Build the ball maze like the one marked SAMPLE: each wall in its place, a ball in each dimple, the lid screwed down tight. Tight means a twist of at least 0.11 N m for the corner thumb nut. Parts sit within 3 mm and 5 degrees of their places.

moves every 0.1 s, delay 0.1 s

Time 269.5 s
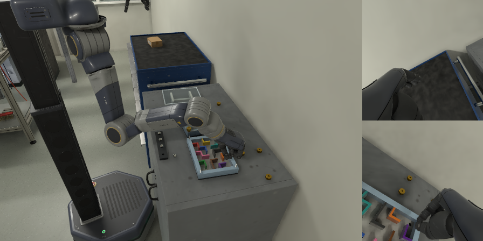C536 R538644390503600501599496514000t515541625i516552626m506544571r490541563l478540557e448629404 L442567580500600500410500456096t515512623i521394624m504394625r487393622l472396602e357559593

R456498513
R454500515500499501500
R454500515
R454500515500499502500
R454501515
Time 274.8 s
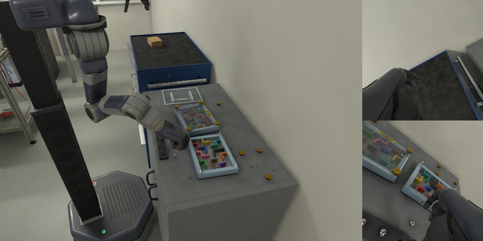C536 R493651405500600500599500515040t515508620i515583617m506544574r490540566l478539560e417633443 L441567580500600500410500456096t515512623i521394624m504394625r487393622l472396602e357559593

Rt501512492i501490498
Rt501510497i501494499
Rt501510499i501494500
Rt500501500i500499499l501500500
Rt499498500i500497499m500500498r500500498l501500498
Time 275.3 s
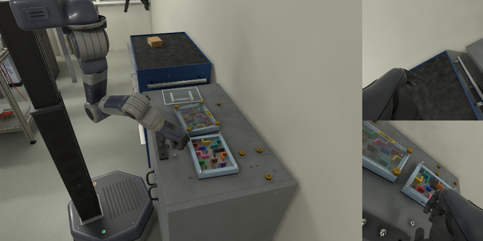C536 R493651405500600500599500515017t517524607i517569608m506544574r490540566l478539560e417633443 L441567580500600500410500456096t515512623i521394624m504394625r487393622l472396602e357559593

Rt500498500i500498500m499500500r500500501l501500500
Rt500503500m500500501
Rt501504500m500500501l500500501
Rt500501499i500498499
Ri500499500
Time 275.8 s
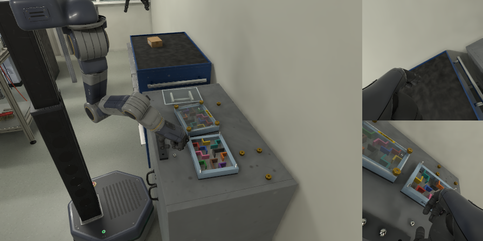C536 R493651405500600500599500515014t517526607i517566608m506543574r491540566l479539560e417633443 L441567580500600500410500456096t515512623i521394624m504394625r487393622l472396602e357559593

Rt500500499i500499500r500500499
Rt500503499i500497499m500500498r500500497l500500498
Rt501504500m500500497l500500497
Rt500500501i500501500m500500501r500500501l500499500
Rt500500501m500500502l500500502
Rl500500502
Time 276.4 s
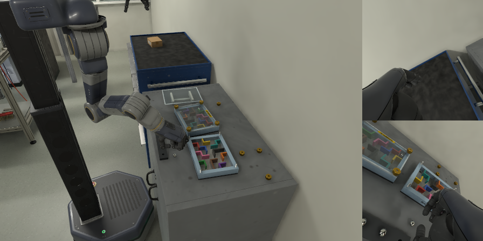C536 R493651405500600500599500515011t517528606i518565607m506543574r491540566l479539559e417633443 L441567580500600500410500456096t515512623i521394624m504394625r487393622l472396602e357559593

hold
R500502499
R500506499
R500508500
R500508500
R499506499
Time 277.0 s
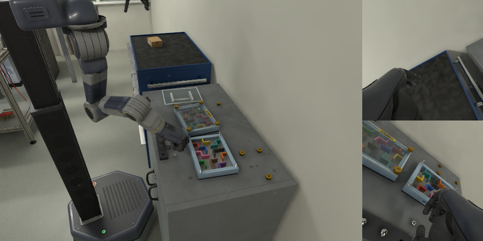C536 R493653405500600500599500515011t517528606i518566607m506543574r491540566l479539560e416633444 L441567580500600500410500456096t515512623i521394624m504394625r487393622l472396602e357559593

R499503499
hold
hold
R500500499500492500500
R500501499500483501500
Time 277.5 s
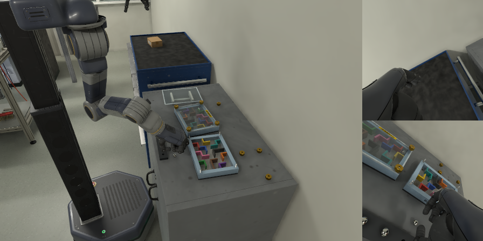C536 R493655405500600500599500516011t517528606i518566607m506543574r491540566l479539560e416633444 L441567580500600500410500456096t515512623i521394624m504394625r487393622l472396602e357559593

R500502498500481501500
R500503498500481500500
R500503499501480500500
R500502499501481500500
R500501499500481500500
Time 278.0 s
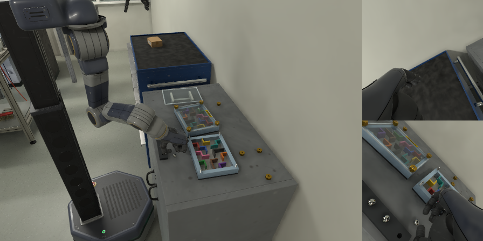C536 R493656405500600500586500551011t517528606i518566607m506543574r491540566l479539560e422635434 L441567580500600500410500456096t515512623i521394624m504394625r487393622l472396602e357559593

R500502499500481500500
R500502499500481500500
R499502499500481500500
R499502500500481500500
R500502500501481500500
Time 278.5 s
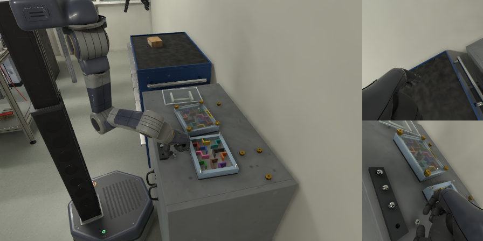C536 R493657405500600499565501576011t517528606i518566607m506543574r491540566l479539560e427635427 L441567580500600500410500456096t515512623i521394624m504394625r487393622l472396602e357559593

R500503499501481500500e508499482
R500503499500481500500
R500502499500481500500
R500502501500481500500e502496476
R500502500500481500500e497494469
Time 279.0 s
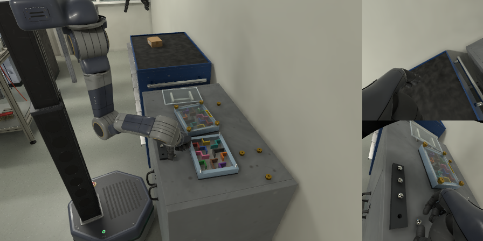C536 R494658405500600500533500594011t517528606i518566607m506543574r491540566l479539560e432635419 L441567580500600500410500456096t515512623i521394624m504394625r487393622l472396602e357559593

R499502499500483500500e498494470
R499501500500489500500e499496482
hold
hold
hold
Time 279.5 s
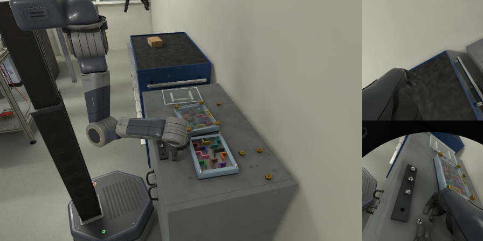C536 R494659405500600499509501600011t517528606i518566607m506543574r491540566l479539560e431632407 L441567580500600500410500456096t515512623i521394624m504394625r487393622l472396602e357559593

hold
hold
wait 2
R499504499501500496500
R499508498501500493500
R498510499500500495500e497504515
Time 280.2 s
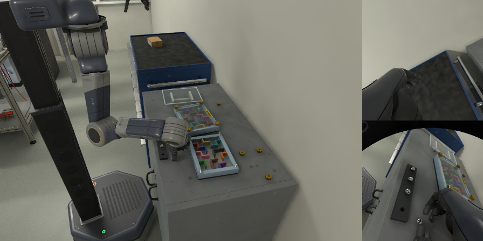C536 R494661405504600500509500600011t517528606i518566607m506543574r491540566l479539560e429633410 L441567580500600500410500456096t515512623i521394624m504394625r487393622l472396602e357559593

R498508499e500503512
R499505500e500501505
hold
hold
hold
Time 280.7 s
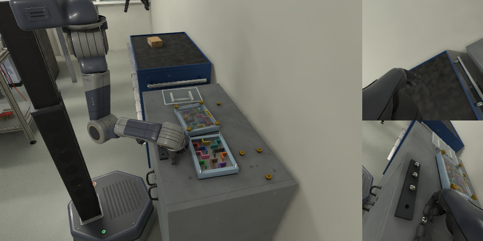C536 R494664405507600500509500600011t517528606i518566607m506543574r491540566l479539560e429634413 L441567580500600500410500456096t515512623i521394624m504394625r487393622l472396602e357559593

R499500499
R499501499t500504500i500496500
R500501499t500505500
Ri500496501
Ri500496501
Ri500496501
Rt501501500i501495500
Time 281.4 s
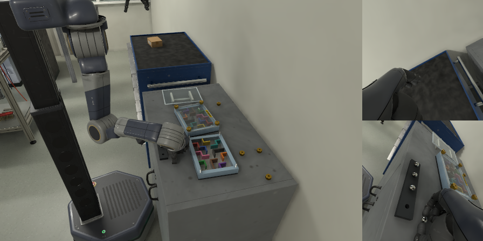C536 R494664405507600500509500600004t517533606i518561608m506543574r491540566l479539560e429634413 L441567580500600500410500456096t515512623i521394624m504394625r487393622l472396602e357559593

Rt501498500i500499500
Rt500501499i500498499m500500499r500500499l500500499
Rt500503498m500500497r500500497l501500497
Rt500504498i500497499
R499497499m500500497r500500497l501500497e502500503
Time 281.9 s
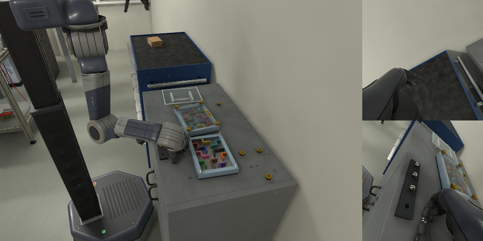C536 R494664405507600500509500600003t517533606i518559607m506543572r491540564l479539558e429634413 L441567580500600500410500456096t515512623i521394624m504394625r487393622l472396602e357559593

R499494498t500503499m500500497r499500497l500500497e504500503
Ri500496499m500500497
Rm500500497r500500497l500500498
Ri501496498m500500497l500501498
hold
